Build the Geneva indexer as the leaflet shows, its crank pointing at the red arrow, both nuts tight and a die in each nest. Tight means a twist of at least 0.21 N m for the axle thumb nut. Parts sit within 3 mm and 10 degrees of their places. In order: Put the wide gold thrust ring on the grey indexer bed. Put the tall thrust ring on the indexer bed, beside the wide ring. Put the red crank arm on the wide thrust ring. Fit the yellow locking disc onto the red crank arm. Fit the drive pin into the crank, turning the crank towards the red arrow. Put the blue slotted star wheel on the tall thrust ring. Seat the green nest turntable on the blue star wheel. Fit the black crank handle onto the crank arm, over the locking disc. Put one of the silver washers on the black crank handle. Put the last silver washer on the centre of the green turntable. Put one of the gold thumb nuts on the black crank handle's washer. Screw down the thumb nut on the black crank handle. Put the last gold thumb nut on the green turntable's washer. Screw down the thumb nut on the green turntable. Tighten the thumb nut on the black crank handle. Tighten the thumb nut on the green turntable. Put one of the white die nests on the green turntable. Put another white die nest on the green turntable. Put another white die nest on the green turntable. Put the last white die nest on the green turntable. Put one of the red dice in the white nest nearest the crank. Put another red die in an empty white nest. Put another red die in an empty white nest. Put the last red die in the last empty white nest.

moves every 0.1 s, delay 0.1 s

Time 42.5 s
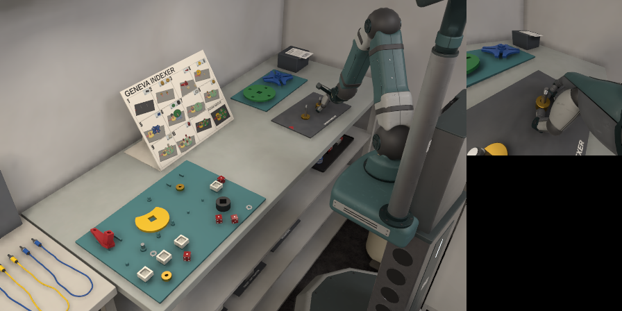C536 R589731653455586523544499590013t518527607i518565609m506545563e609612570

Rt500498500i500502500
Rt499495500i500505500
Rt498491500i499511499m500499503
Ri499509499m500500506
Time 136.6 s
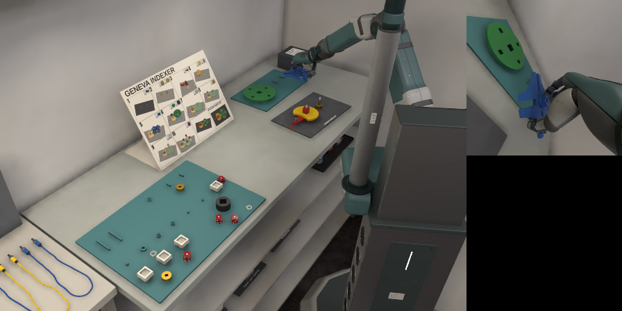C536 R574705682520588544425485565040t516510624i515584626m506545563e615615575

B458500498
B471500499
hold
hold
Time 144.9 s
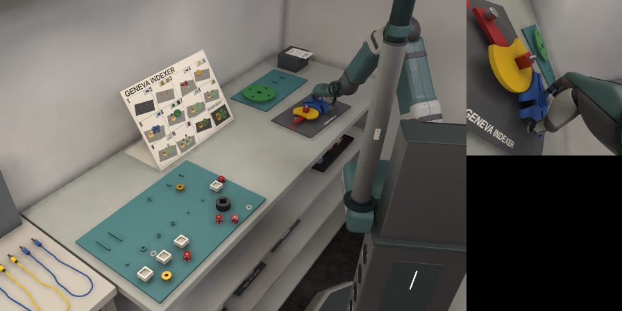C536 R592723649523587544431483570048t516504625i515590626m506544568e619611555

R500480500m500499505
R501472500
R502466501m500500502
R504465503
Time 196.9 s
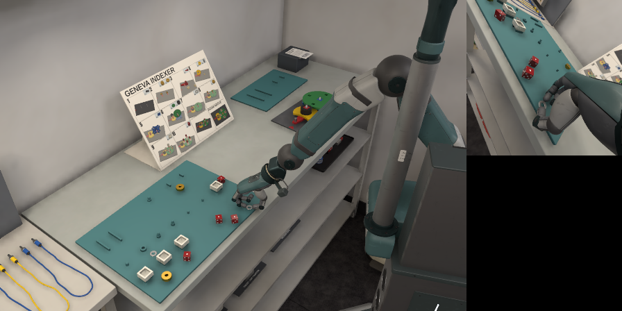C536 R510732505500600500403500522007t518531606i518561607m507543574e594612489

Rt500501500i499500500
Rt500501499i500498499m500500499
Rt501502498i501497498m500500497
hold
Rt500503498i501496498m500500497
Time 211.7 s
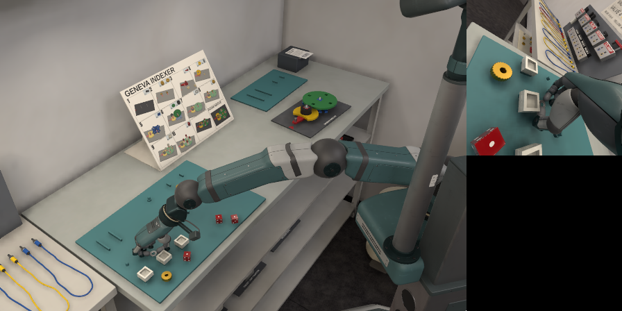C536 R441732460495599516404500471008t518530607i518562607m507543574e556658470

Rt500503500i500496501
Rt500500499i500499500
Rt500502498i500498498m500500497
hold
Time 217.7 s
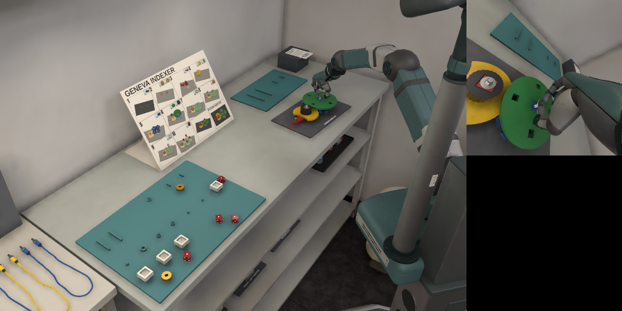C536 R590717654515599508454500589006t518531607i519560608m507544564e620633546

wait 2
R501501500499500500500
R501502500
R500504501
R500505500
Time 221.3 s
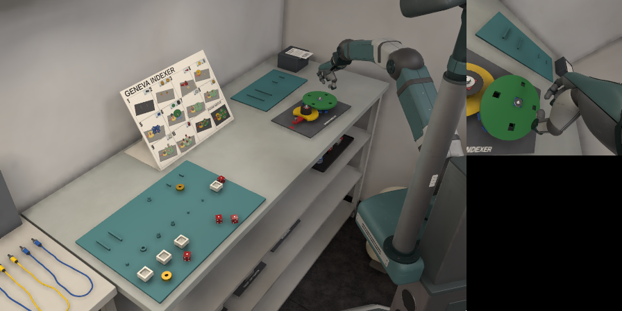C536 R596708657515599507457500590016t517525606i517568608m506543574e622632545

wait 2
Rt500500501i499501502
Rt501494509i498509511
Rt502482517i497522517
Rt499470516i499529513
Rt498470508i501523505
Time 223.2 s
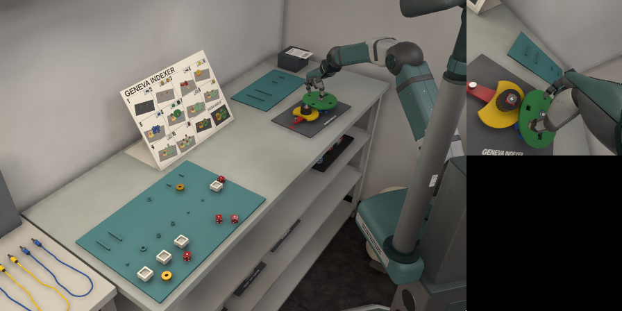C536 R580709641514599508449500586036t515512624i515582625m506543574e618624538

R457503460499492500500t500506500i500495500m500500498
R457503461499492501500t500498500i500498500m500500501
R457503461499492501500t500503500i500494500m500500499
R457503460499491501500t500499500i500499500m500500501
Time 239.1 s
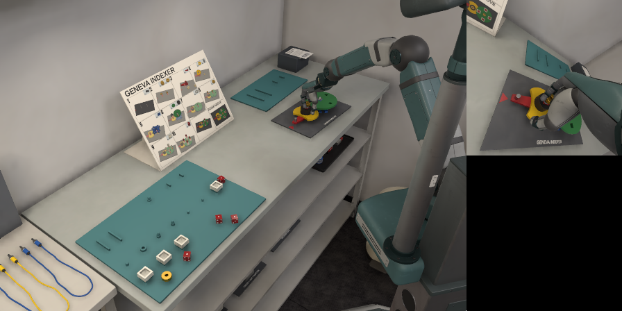C536 R572713625500600500462500592026t515517624i517571625m506544574e616616529

R498501516500501500500i498508500
R504500516500502500500i498507500
R510500514500503500500i498505500
R514500508500503500500
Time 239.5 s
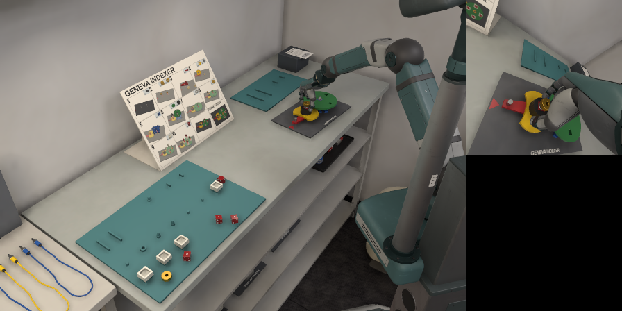C536 R572714631500600499463501593030t515517624i515580626m506544574e615620533

R516500501i500498500
R514499494501502500500i500497499
R511500489
R506500488i500497500
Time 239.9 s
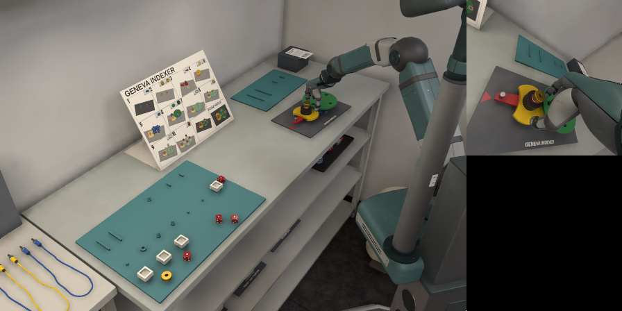C536 R578714630500600500466500594030t515517624i514580625m506544574e618619533

R504500488i501495500
R501500488i502493500
R497500487499499500500i502492500
R493500488499498499500i502493500
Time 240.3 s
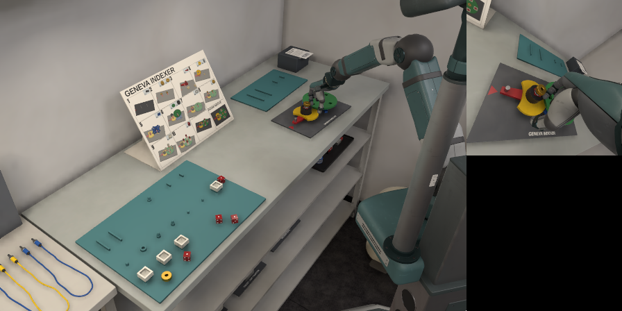C536 R580714626499600500466500594030t515517624i514579625m506544574e619615529

R489500491500497499500i502495500
R487501495500497500500
R487501498500498500500i501501500
R489501502500498500500i500503500
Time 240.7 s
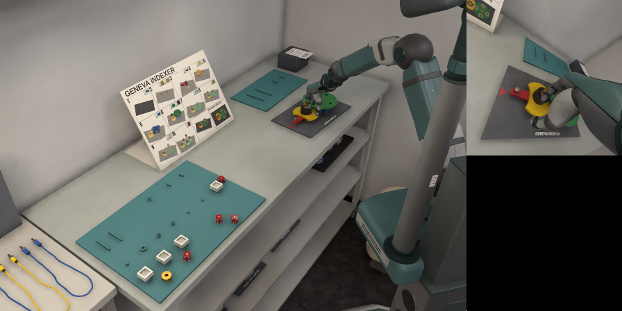C536 R576714623500600500463500593026t515517624i516571625m506544574e618614528

R490500505i500504500
R491500508i499506501
R493501511i499507501
R496501513i499508501
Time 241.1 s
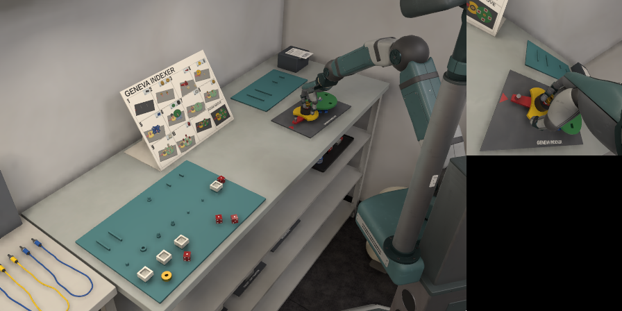C536 R572714625500600500462500592026t515517624i516572625m506544574e616616529

R499500515i499508500
R504500516500502500500i498508500
R510500515500503500500
R514500508500503500500i499500500
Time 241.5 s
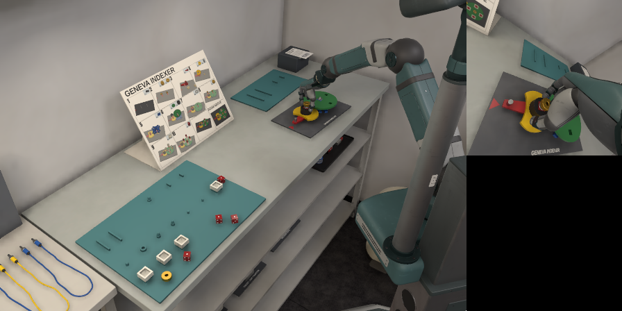C536 R572714631500600499463500593030t515517624i515580625m506544574e615620533

R516500501500503500500i500497500
R514499494i500496500
R511500490
R507500488
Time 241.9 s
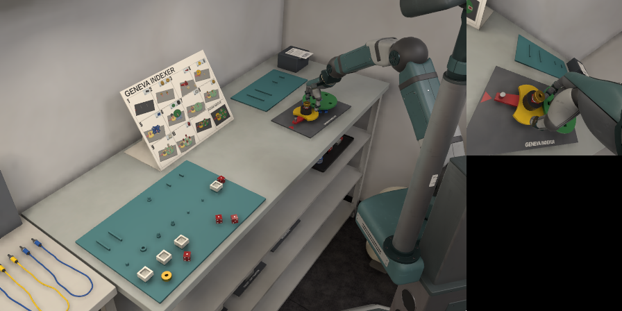C536 R578714630500600500466500594030t515517624i514580625m506544574e617619533

R504500487i501496500
R500500487500499500500i502495500
R497500488i502494500
R493501489500498500500i502494500
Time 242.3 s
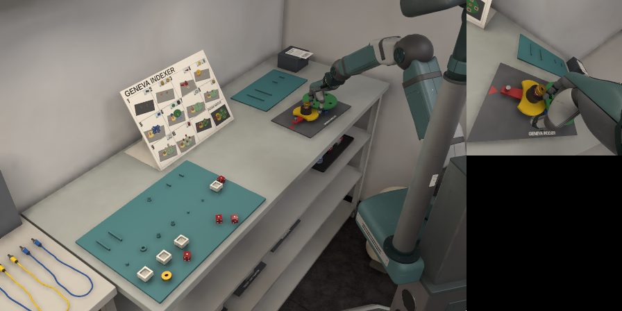C536 R580714626500600500466500594030t515517624i514579625m506544574e619615529

R489501491500497500500i502496500
R487501494
R486501498499497500500i501502500
R487501502
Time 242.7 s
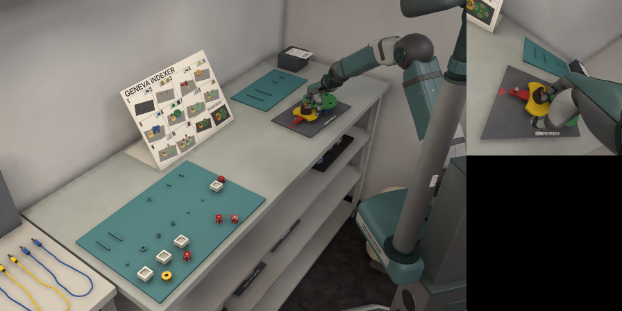C536 R576714622499600500464500593026t515517624i516572625m506544574e618614527

R490500506i500505500
R492500508500499500500
R494500510i499507500
R496500513i499508501
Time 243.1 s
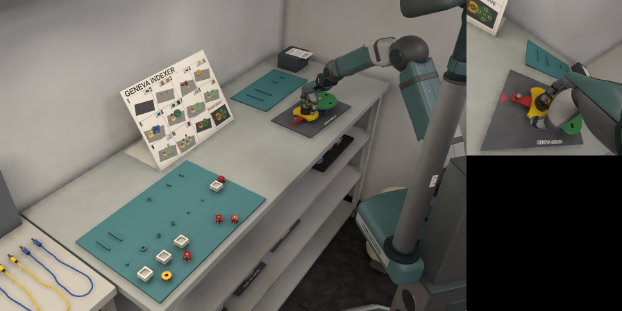C536 R572714625500600500462500592026t515517624i517571625m506544574e616616529

R498500516500501500500i498508501
R503501517500502500500i498507501
R508500517i498505500
R507500510500502500500i499500500
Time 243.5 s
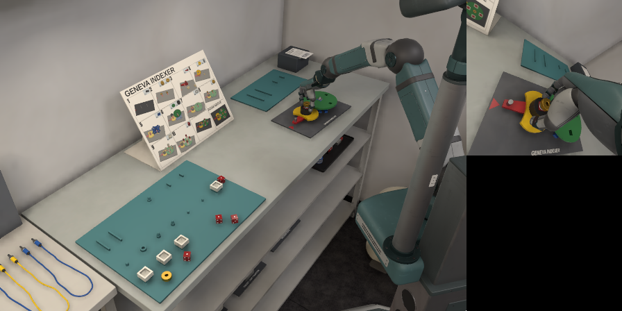C536 R572714631500600499463501593030t515517624i515580626m506544574e615620533

Ri500497500
hold
hold
R508500499501501500500
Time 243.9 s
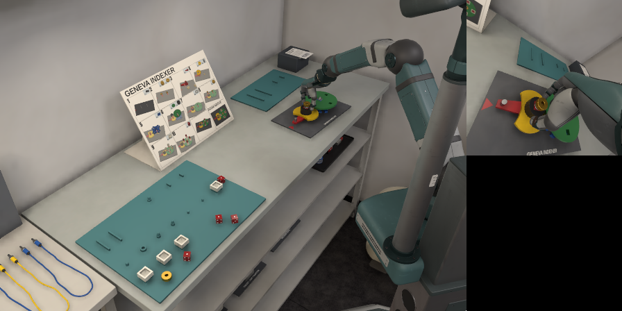C536 R573714633500600499464501593029t515517624i515578626m506544574e616621534

R515499497500502500500
R516498493500502500500
R511499490
R507500488i500499499
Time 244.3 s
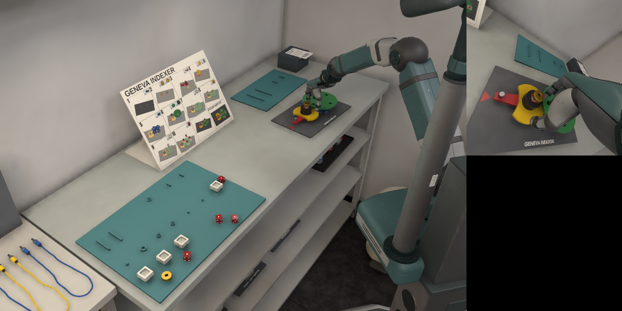C536 R578714631500600500466500594029t515517624i515578626m506544574e618619533

R504500488i500497499
R501500488
R497500488500499500500i501496500
R494501490500498500500
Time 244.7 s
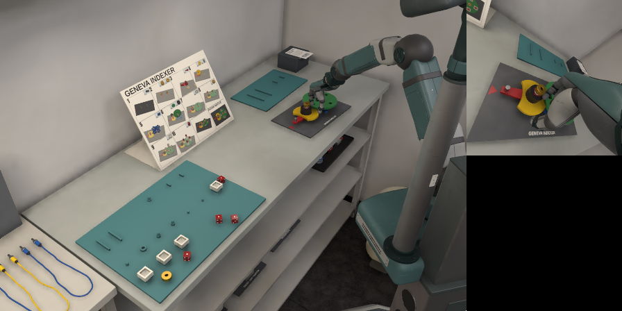C536 R580714626500600500466500594029t515517624i514577625m506544574e619616529

R491500492
R488501495499498500500i502499500
R485501497500497499500i502501501
R486501502500497499500
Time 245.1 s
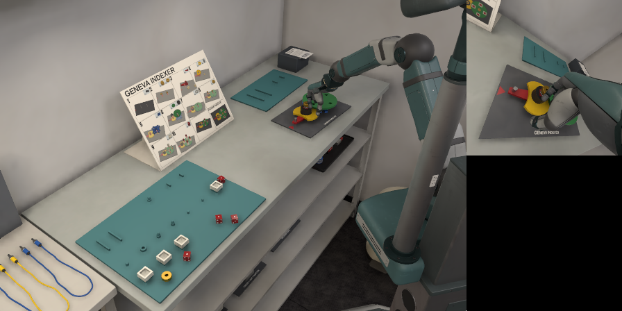C536 R577714623500600500464500593027t515517624i515572625m506544574e618614528

R488501506i500505501
R491501509i500506501
R493501511i499509500
R495501514i499511500
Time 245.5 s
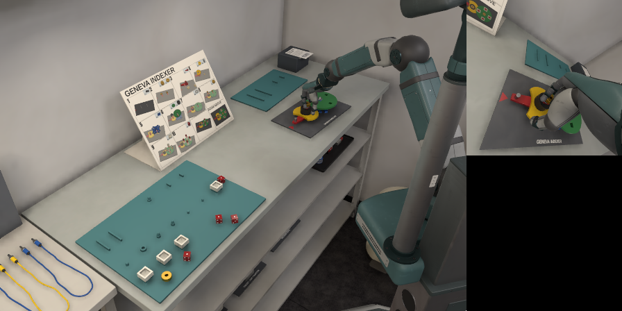C536 R572714625500600500462500592025t515517624i517570625m506544574e616616529

R498501517500501500500i498512500
R504500517500502500500
R510500515500503500500i497506500
R514500508500503500500i499498500
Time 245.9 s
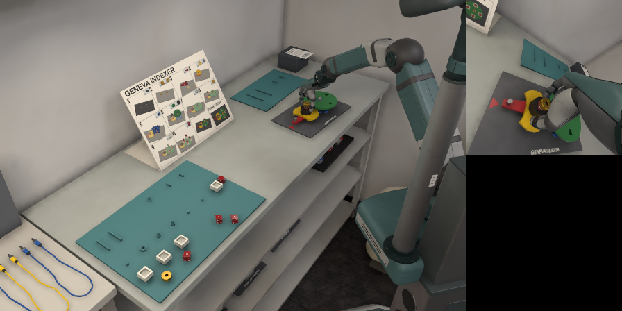C536 R572714631500600499463501593031t515517624i515582625m506544574e615620533

R516500501500503500500i500495500
R514499494
R510499490
R506500489
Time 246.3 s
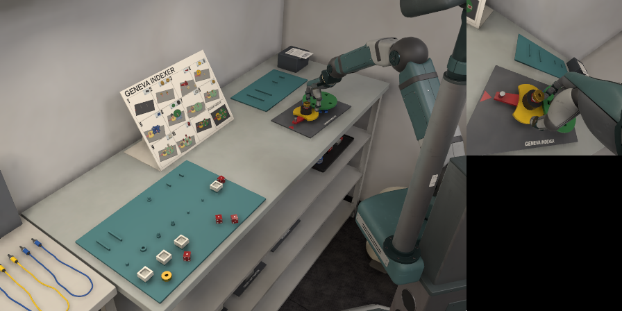C536 R578714630500600499466500594030t515517624i515579625m506544574e618619533

R504500488i500497500
R501500488i501496500
R497500488500499500500
R493500489500498500500i502495500
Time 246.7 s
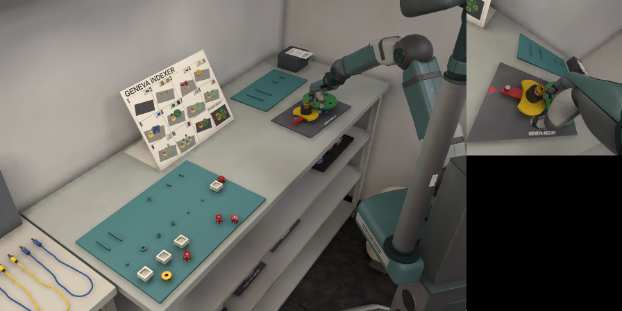C536 R580714626500600500466500594030t515517624i514579625m506544574e619616530

R490500491500497500500
R487501494
R486501498500497500500
R487501502i501503500
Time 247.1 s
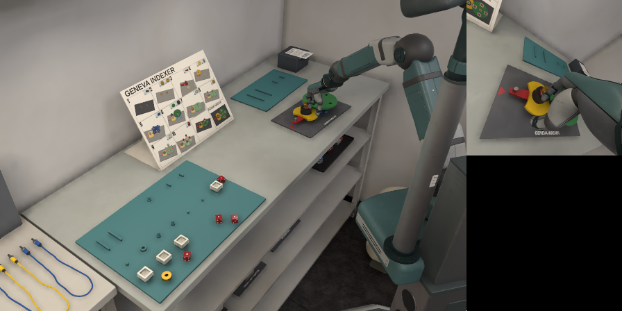C536 R576714623500600500464500593026t515517624i516572625m506544574e618614528

R489501506i500505501
R491501509i500506501
R492501511i499508501
R495501514i498511501
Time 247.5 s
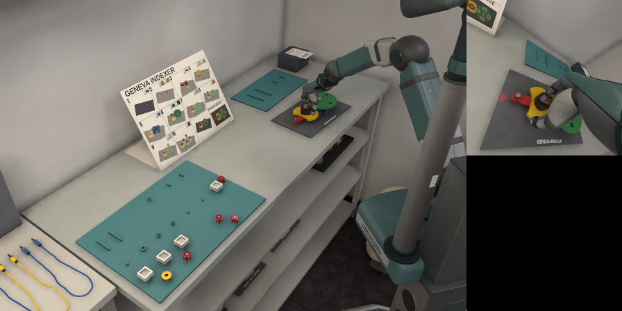C536 R572714625500600500462500593025t515517624i517569625m506544574e616616529

R498501517i498512501
R504501517500501500500i498511500
R510500515500502500500i497508500
R514499509500503500500i499500499
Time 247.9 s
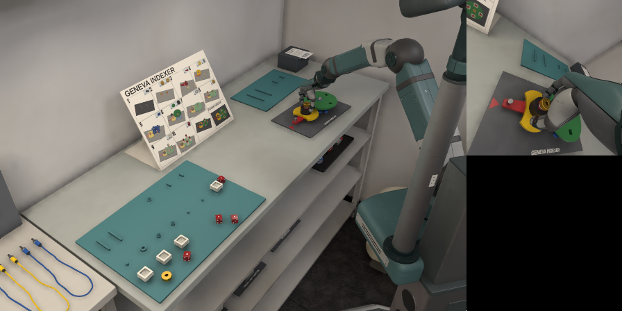C536 R572714631500600500463500593031t515517624i515581626m506544574e615620533

R516499501500503500500i500495500
R514500494
R510500489500501500500
R506500488
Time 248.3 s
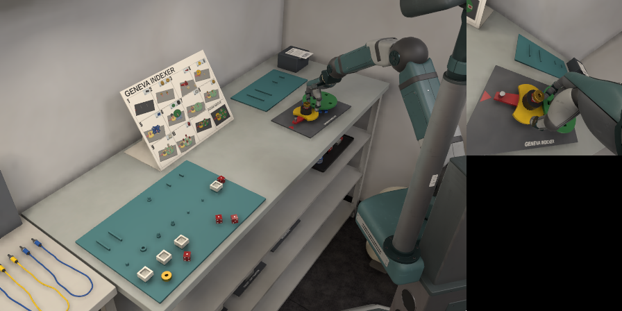C536 R578714631500600500466500594030t515517624i515579626m506544574e618619533

R504500488i501497499
R501500488500499500500i501496499
R497500488i501495500
R493500489500498500500i501495500
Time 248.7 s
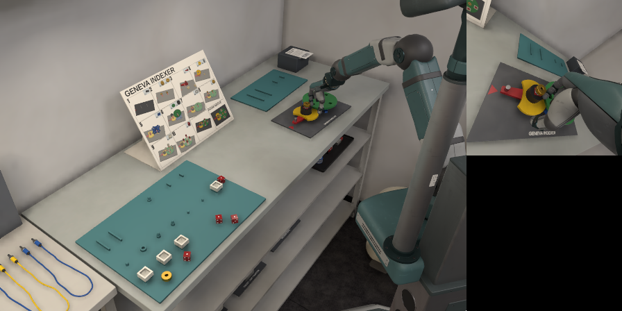C536 R580714626500600500466500594030t515517624i514579625m506544574e619616530

R490500492i502496500
R487501495500497500500i502498500
R486501498
R487501502499498499500i501503501
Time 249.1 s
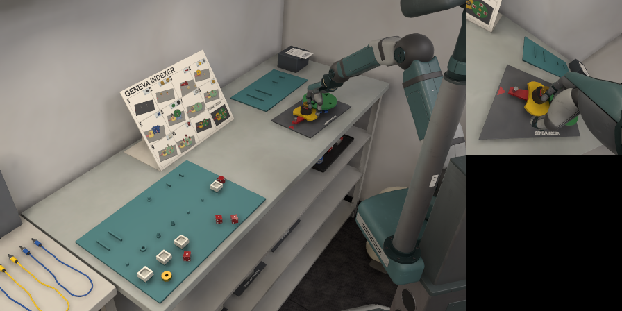C536 R576714623500600500464500593026t515517624i516572625m506544574e618614528

R489501506499498499500i500505501
R491501508500499500500i500507501
R492501510i499509501
R494501514i499511501
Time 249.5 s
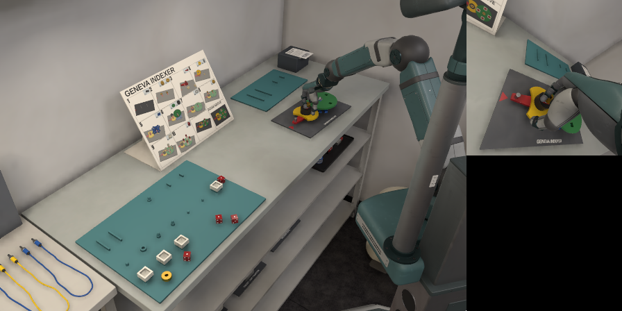C536 R572714624500600500462500593025t515517624i517569625m506544574e616616529

R498501517i498512501
R504501517500502500500i498511500
R510500515
R514500508500503500500i499500500
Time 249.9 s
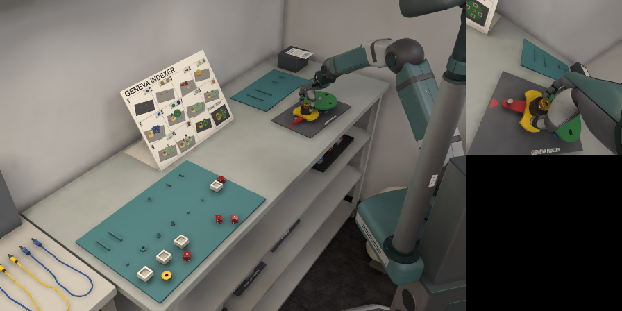C536 R572714631500600499463500593031t515517624i515582626m506544574e615620533

R516500501500503500500i500495500
R514500494
R510500490
R506500488i500498500
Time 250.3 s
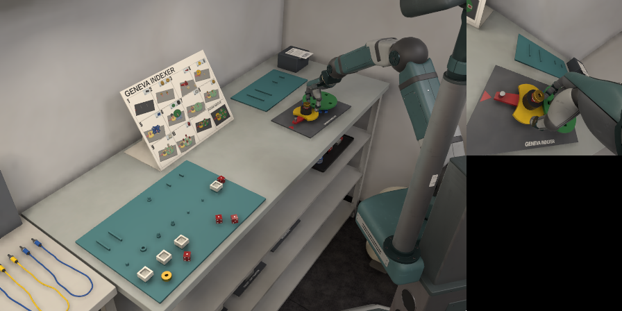C536 R578714631500600500466500594030t515517624i515579625m506544574e618619533

R504500488
R501500488i501496500
R497500488500499500500i501495500
R493500489500498500500i501494500
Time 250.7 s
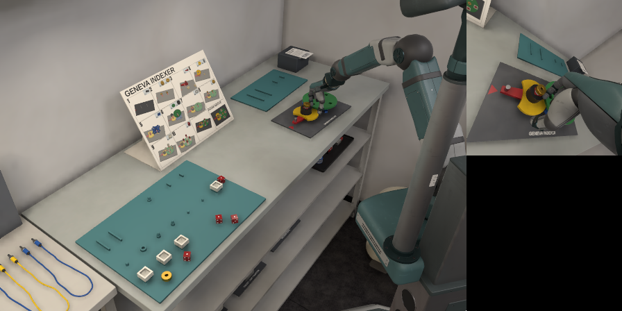C536 R580714626500600500466500594030t515517624i514579625m506544574e619616530

R490500491i502495500
R487501494500497500500
R486501498
R487501502499498500500i501503500
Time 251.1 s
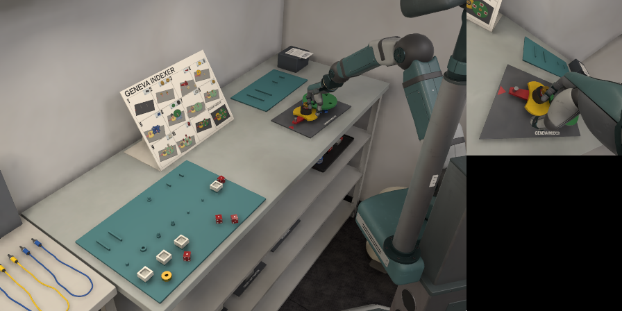C536 R576714623500600500464500593026t515517624i515572625m506544574e618614528

R489501506499498499500i500505500
R491501509i500507500
R492501511i499509501
R495501514i499511501
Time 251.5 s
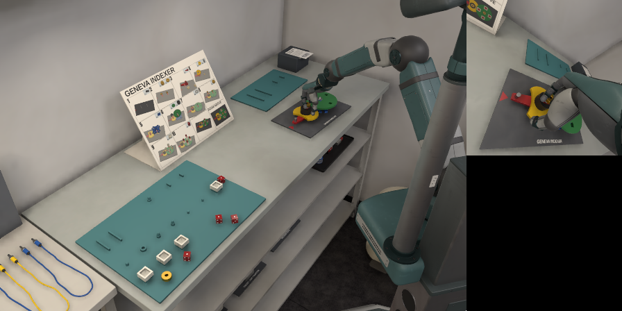C536 R572714625500600499462501592024t515517624i517569624m506544574e616616529

R498501517500501501500i498513501
R504501518500502501500i497512500
R509500517500502500500i497509500
R506500510500502500500i499501500
